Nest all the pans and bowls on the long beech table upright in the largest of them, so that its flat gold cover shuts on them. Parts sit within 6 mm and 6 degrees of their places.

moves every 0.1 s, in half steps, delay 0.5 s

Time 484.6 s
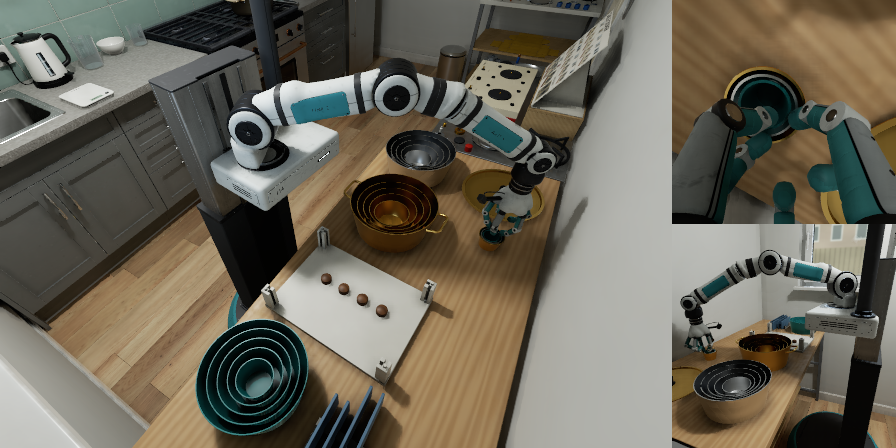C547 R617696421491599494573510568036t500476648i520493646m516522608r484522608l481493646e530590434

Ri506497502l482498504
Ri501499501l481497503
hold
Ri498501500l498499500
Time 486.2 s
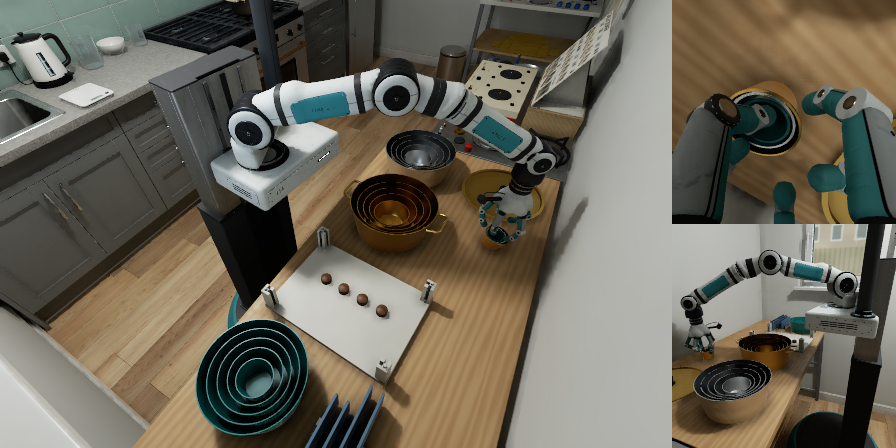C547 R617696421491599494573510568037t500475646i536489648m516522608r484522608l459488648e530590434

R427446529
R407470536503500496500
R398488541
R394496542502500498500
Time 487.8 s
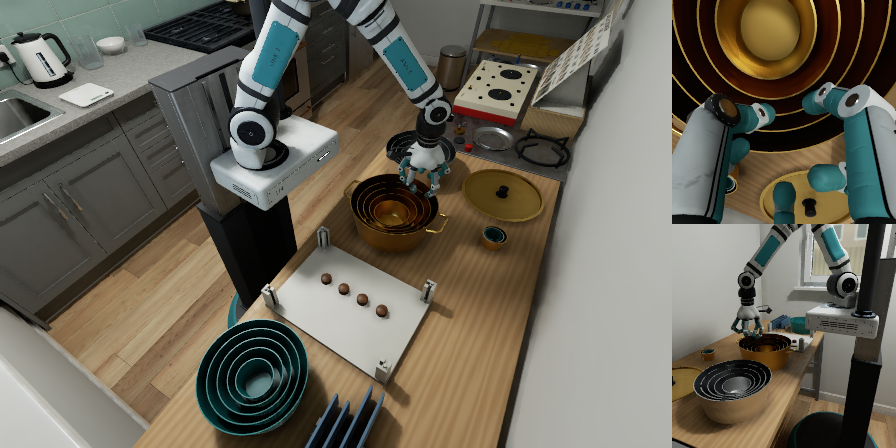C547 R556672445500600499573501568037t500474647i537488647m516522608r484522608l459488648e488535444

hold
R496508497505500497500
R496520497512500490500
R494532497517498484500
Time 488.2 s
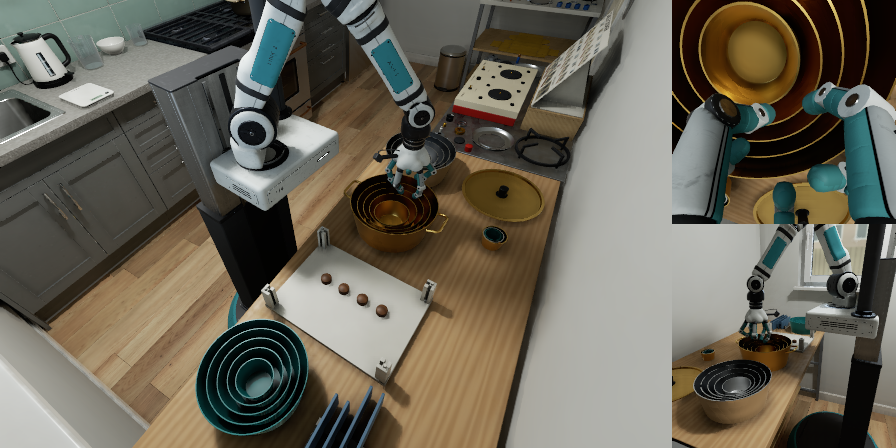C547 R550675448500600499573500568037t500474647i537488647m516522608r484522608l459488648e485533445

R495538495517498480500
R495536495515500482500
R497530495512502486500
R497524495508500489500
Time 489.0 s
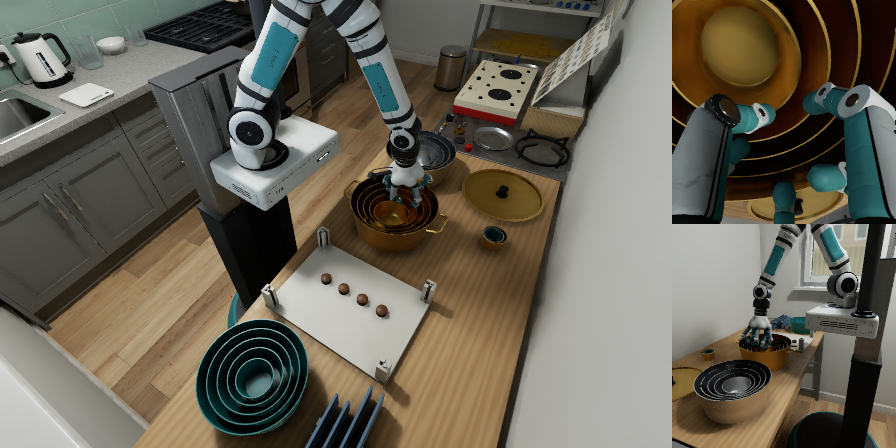C547 R550685448514598514572480567037t500474647i537488647m516522608r484522608l459488648e488535442

R492510497500500500500
R492506497497500504500
R493502495495500505500
R493502495491500509500
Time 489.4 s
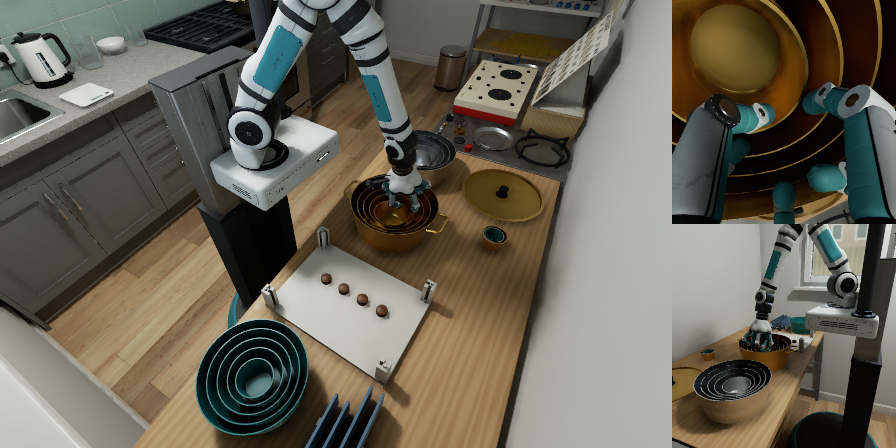C547 R550689447517597517571476566037t500474647i537488647m516522608r484522608l459488648e492537440

R489502492488500512500
R489500492490500513500
R491500495493500509500
Ri500499500l501499499
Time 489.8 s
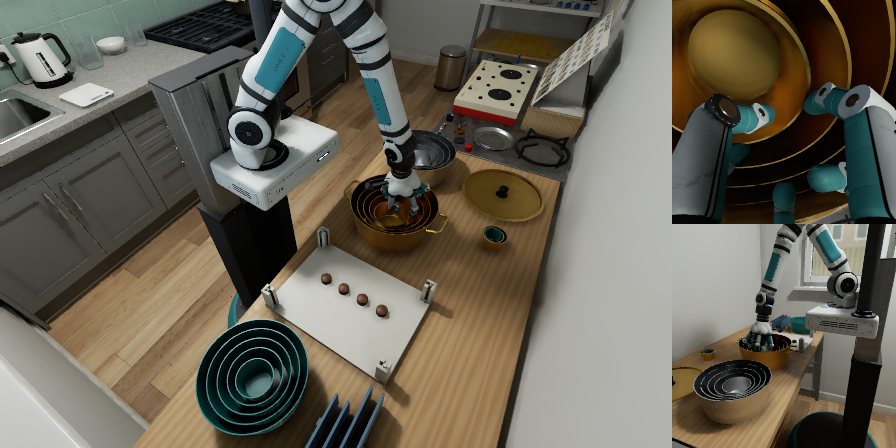C547 R549691447516597516571478566037t500474647i537488647m516522608r484522608l459488648e494539440

R496498499498500502500
Ri499498499l502500499
hold
Rt500510500
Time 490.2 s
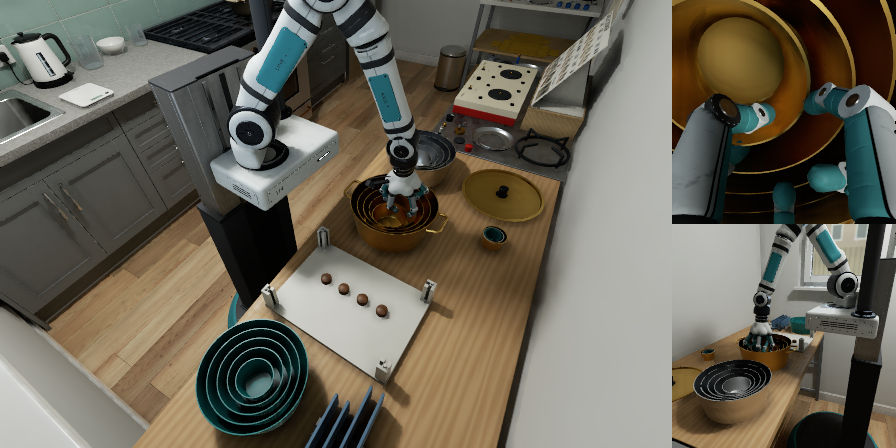C547 R547692445508599509573488568037t500474647i537488647m516522608r484522608l459488648e495539441

Rt500511501l502500500
Rt500512501i499500500l502500499
Rt500509499i499501501l503500499
Rt500508498
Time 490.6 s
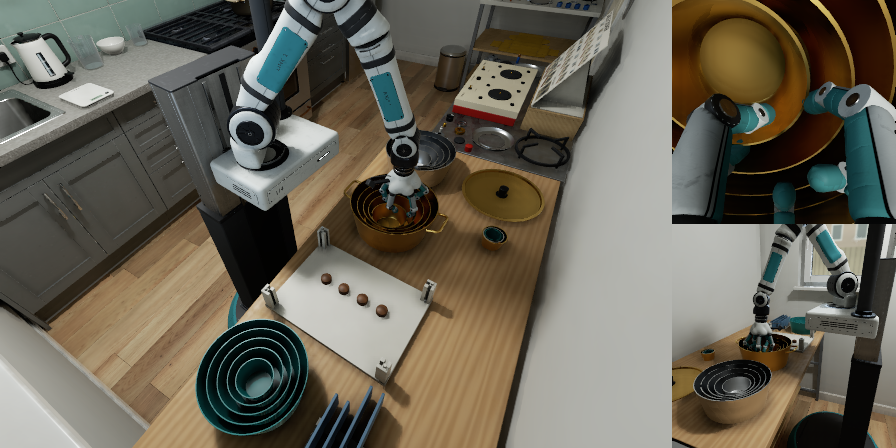C547 R547692445507600507573490568037t500474647i537488646m516522608r484522608l460488648e495539442

Rt500511496i498501501
Rt500513495
Rt500514494i497498500
Rt500513493i496494499
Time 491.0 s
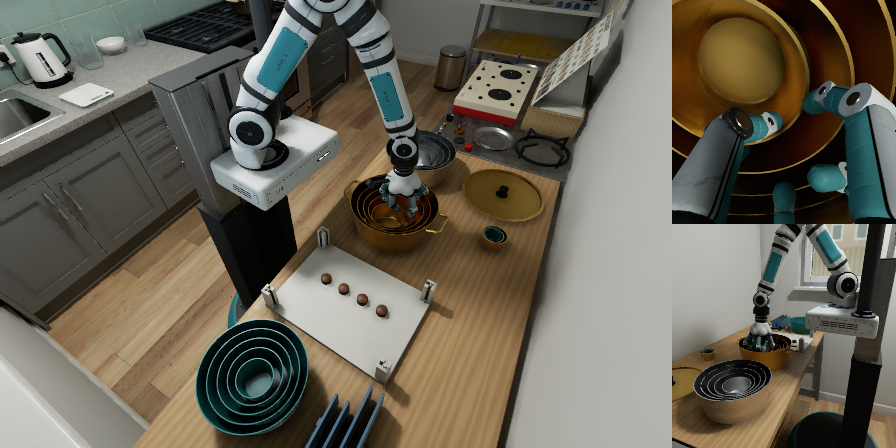C547 R547692445507600507573490568030t500484648i537487646m516522608r484522608l461489647e495539442

Rt500511493i496490498
hold
hold
R498486500
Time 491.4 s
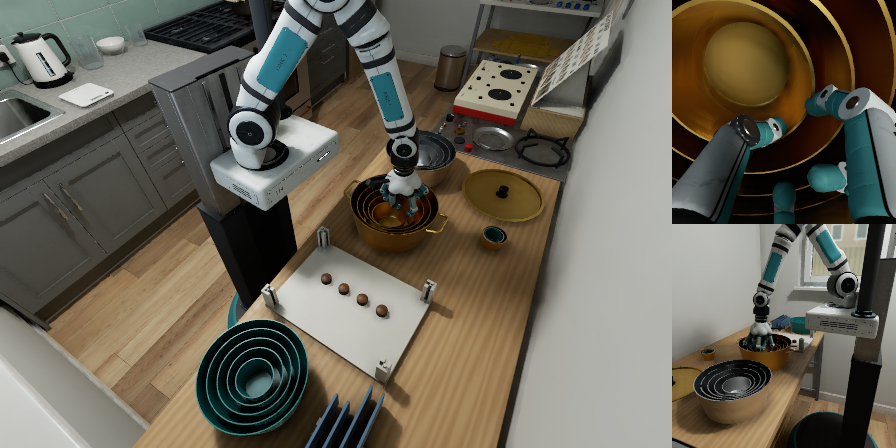C547 R547692445507600507573490568026t500491647i538492647m516522608r484522608l461491647e495539442

R498474500
R500462502
R501454504
R503452505
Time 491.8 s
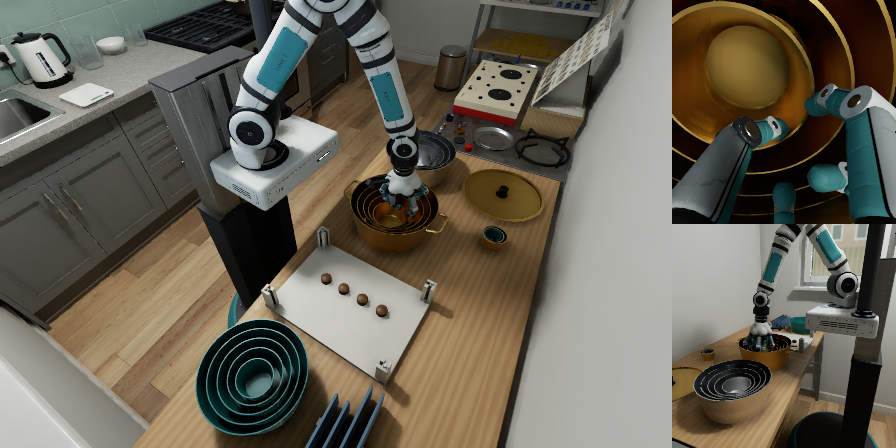C547 R547692445507600507573490568025t500492647i538490646m516522608r484522608l461493647e495539442

R502458502
R500476500
R498490500
R498498500
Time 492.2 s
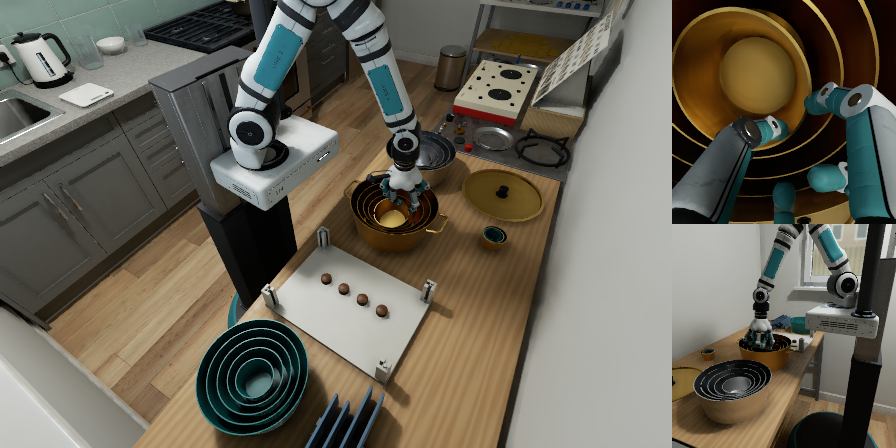C547 R547686445507600507573490568025t500492646i538489646m516522608r484522608l460494647e491537442

hold
hold
hold
R498476500
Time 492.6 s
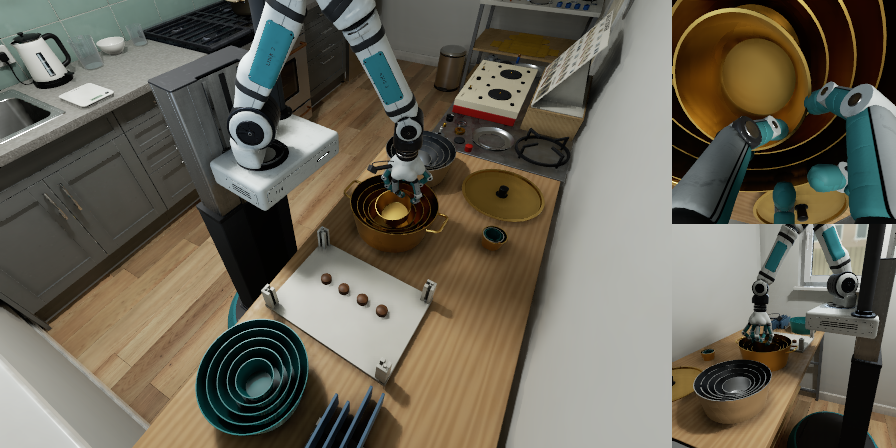C547 R548680446507600507573490568025t500492646i538489646m516522608r484522608l460494647e485533443

R498450498
R506428487
R515422470
R533440446495500503500
R548466425493500509500
R554488413492500511500
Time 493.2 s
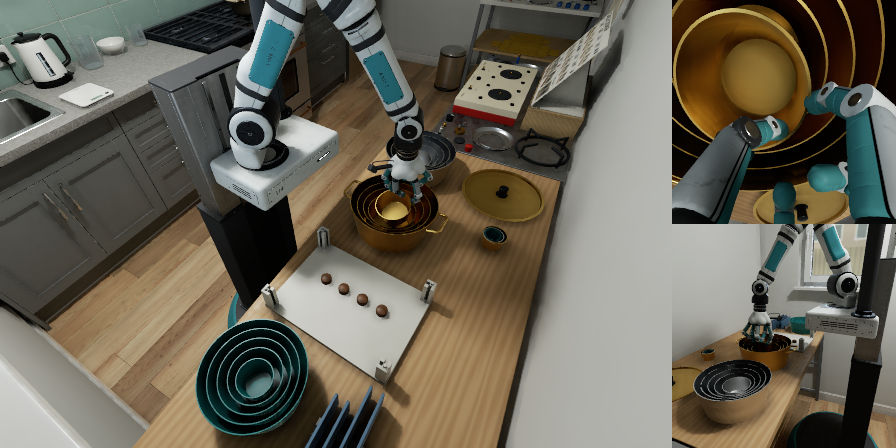C547 R548678446507600507573490568025t500492646i538489646m516522608r484522608l460494647e484533443

R556496412491500507500
R554498411491500507500
R552498411491500507500
R554498411491500505500
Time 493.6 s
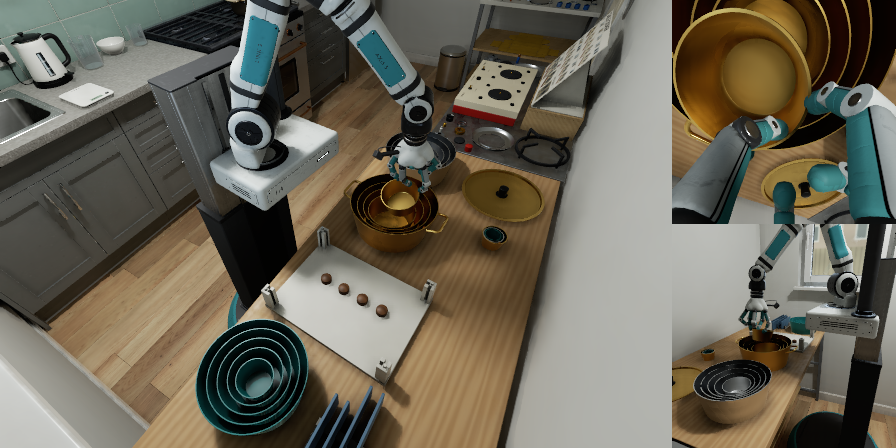C547 R552663439507600506573491568025t500492646i538489646m516522608r484522608l460494647e476529441

R554498411491500505500
R554498413491500507500
R554498413491500507500
R554498411491500507500
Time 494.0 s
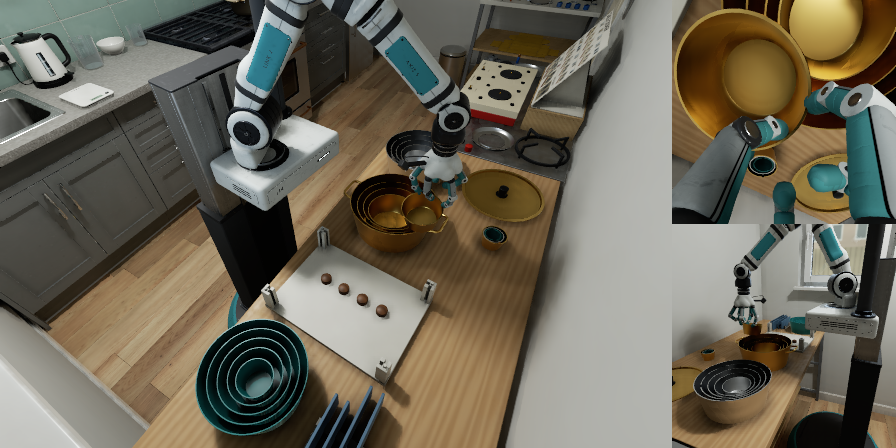C547 R564662421500600500573500568025t500492646i538489646m516522608r484522608l460494647e487535435

R554498411491500505500
R552502411491498507500
R549512417491500507500
R543540430493500505500
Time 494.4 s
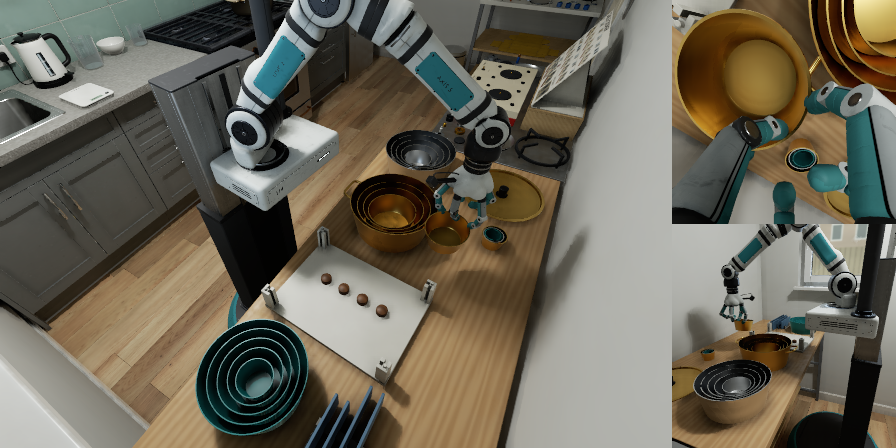C547 R577662401495600494573507568025t500492646i538489646m516522608r484522608l460494647e498543428

R530568448
R515590472
R503596492
R498588502
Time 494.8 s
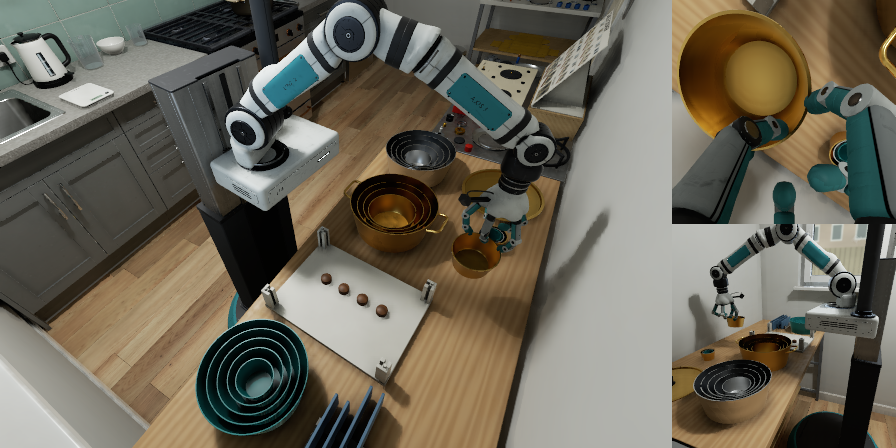C547 R589662382490599489572515568025t500492646i538489646m516522608r484522608l460494647e509556420

R498572502
R498550502
R496532501498500500500
R496522501
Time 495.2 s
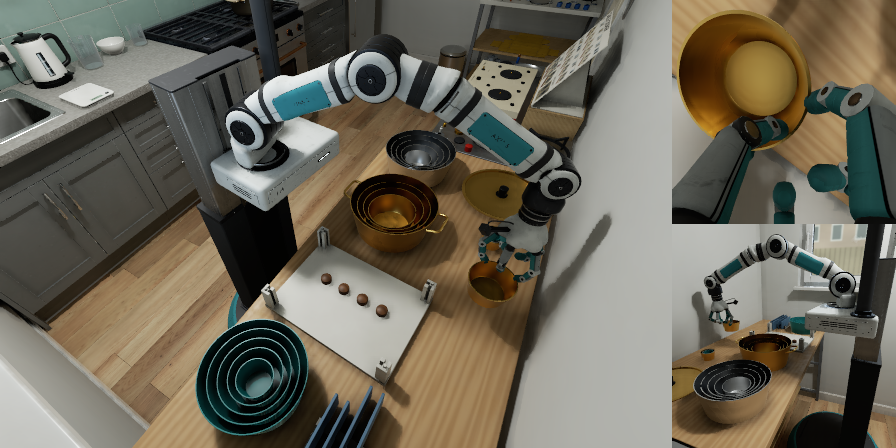C547 R597676370487598486572519567025t500492646i538489646m516522608r484522608l460494647e518572414

R496518501
R498510500
hold
hold
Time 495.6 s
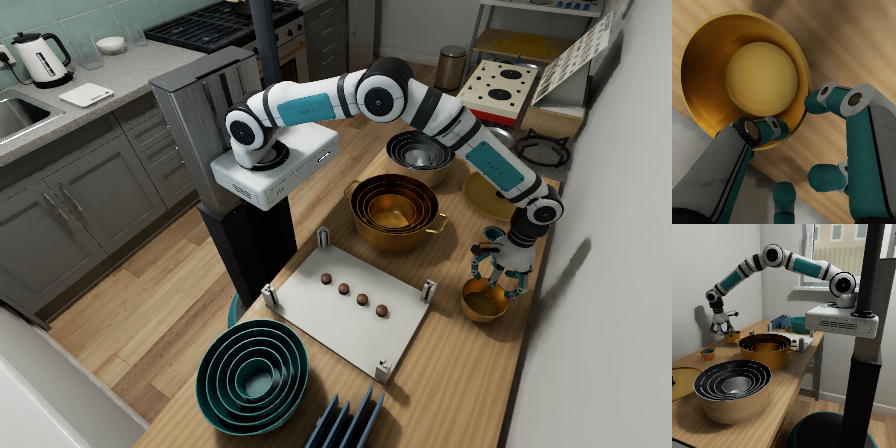C547 R597693370487598486572519567025t500492646i538489646m516522608r484522608l460494647e522581412

Rt500491500i513496500l487496500
Rt500487501l488494500
Rt500486502i513495500l488493500
Rt500485501i510497500l490494499
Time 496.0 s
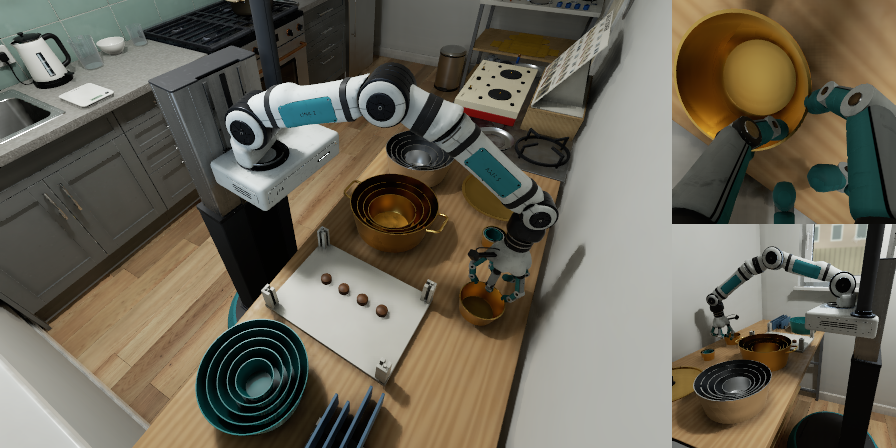C547 R597696370487598485572520567025t500492646i539489646m516522608r484522608l460494647e523583412

Ri503499500l498496500
Rt500496498i499500500l501497500
Rt500500499l504498500
Rt500501500
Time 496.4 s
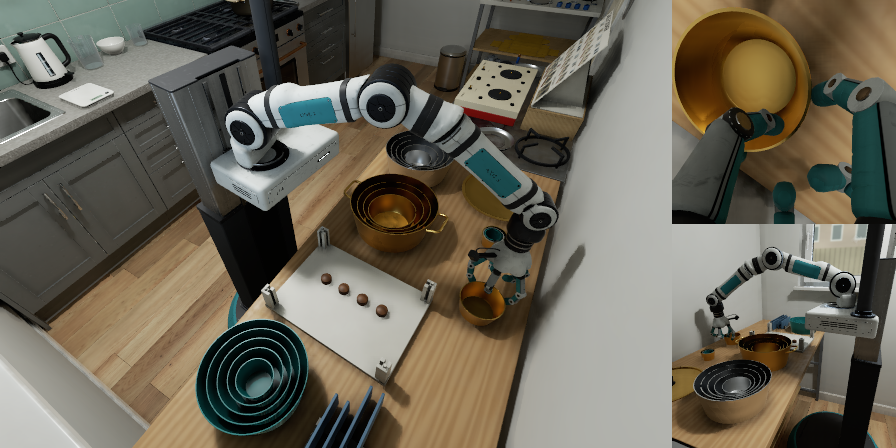C547 R597697370487598485572520567031t500484646i548485647m516522608r484522608l451490647e523584412

Ri498500500
hold
Ri499500500
hold
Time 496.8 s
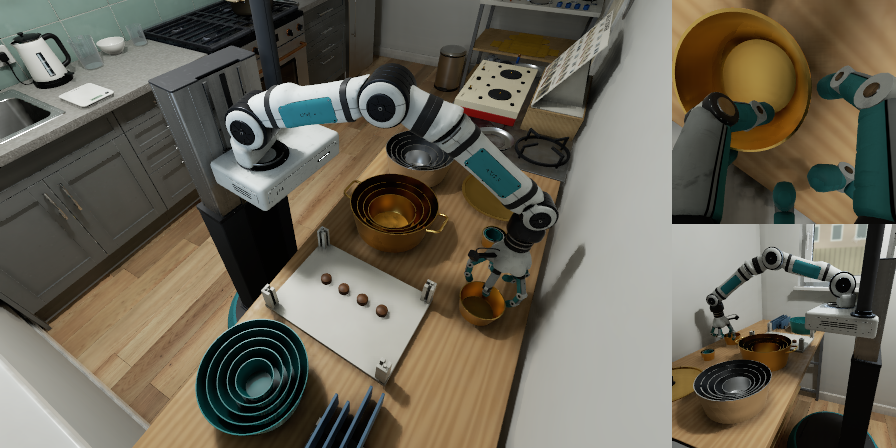C547 R597697370487598485572520567038t500473646i553484647m516522608r484522608l447485646e523583412

R496494499
R496468499
R498436502
R497410506
R496400514
R494412541502500498500
R491436571
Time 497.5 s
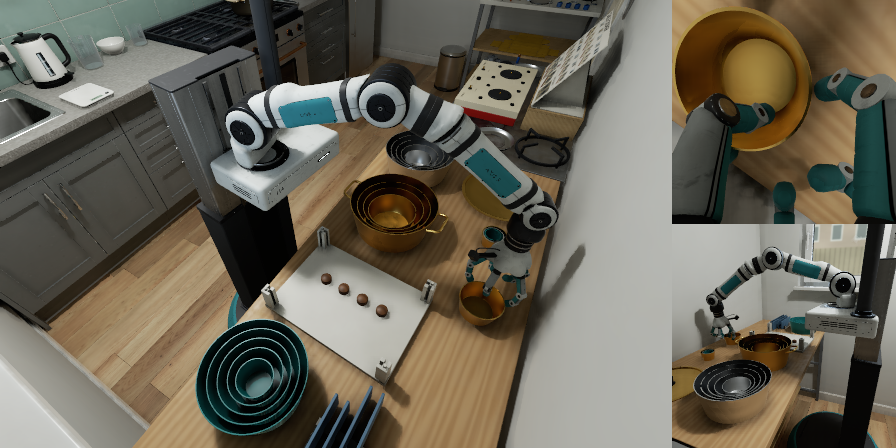C547 R597697370487598485572520567038t500473647i551484647m516522608r484522608l448484646e523583412

R487464595502500498500
R488486605504500499500
R487498607504500499500
R487498607505500497500
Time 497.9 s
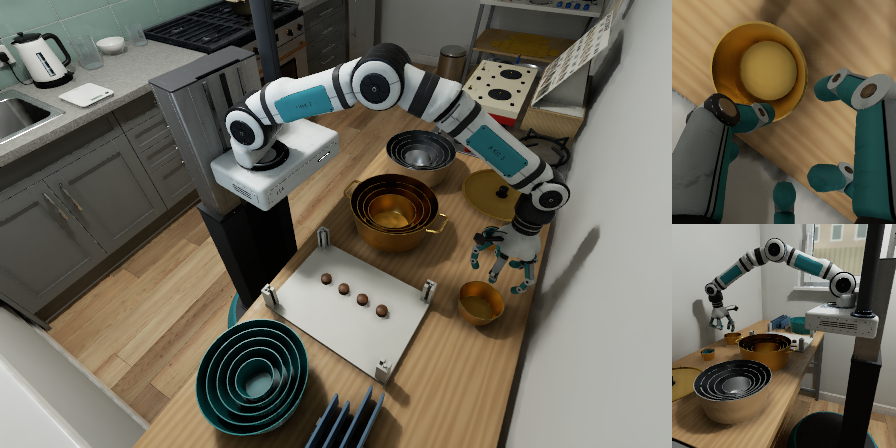C547 R597680372487598485572520567038t500473647i551484647m516522608r484522608l449484646e519573415

R487498607505500497500
R487496607
R487498607504500499500
R487498607505500497500
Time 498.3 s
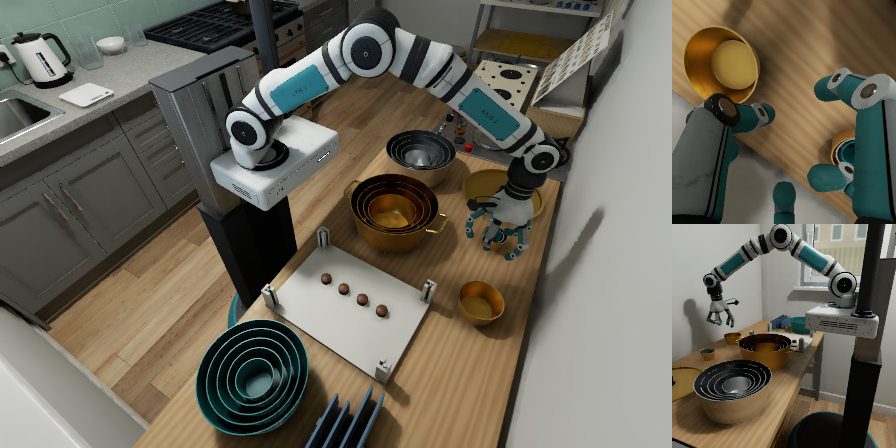C547 R595671391489599487572517567038t500473647i551484647m516522608r484522608l449484646e515561424

R487498607505500497500
R487498607505500497500
R487496607505500497500
R487496607
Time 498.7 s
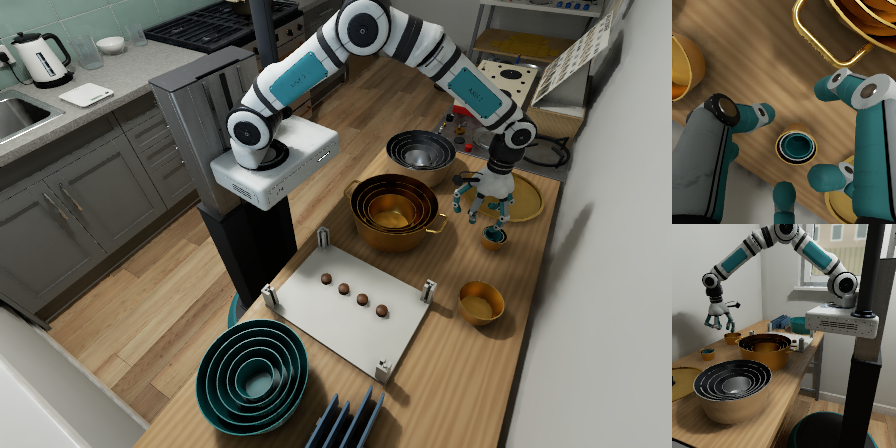C547 R592671414491599489572514568038t500473647i551484647m516522608r484522608l449484646e512555434

R487498607504500499500
R487498607505500497500
R487498607505500497500
R487496607505500497500
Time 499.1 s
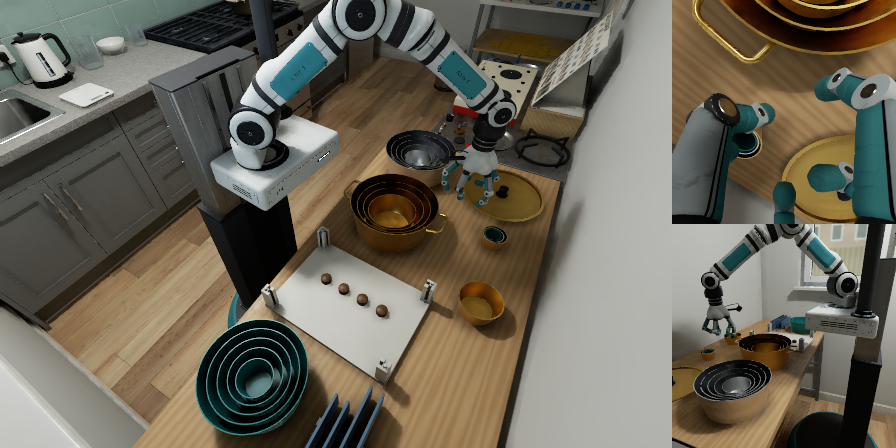C547 R590671438493599491572511568038t500473647i551484647m516522608r484522608l449484646e510552443

R487498607505500497500
R487498607505500497500
R487498607504500499500
R487498607504500499500
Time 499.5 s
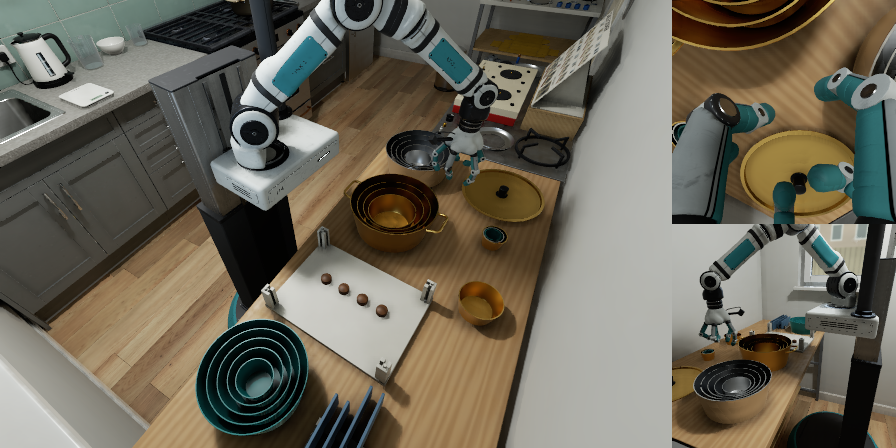C547 R588671461495600493573508568038t500473647i551484647m516522608r484522608l449484646e508550453

R487498607505500497500
R488500603505500497500
R488510589505500497500
R491524569
